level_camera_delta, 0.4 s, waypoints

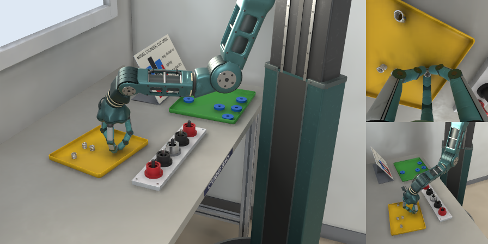R -201 734 1305, 0 100 0, 78 0 -63, 9, tips 0 -11 152, 11 7 152, -12 7 152. Base. Camera 1576, 0 45 90, 100 -1 0

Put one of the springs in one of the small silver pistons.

R530460484500501499491t500507496i490495494m511494494 B500500500
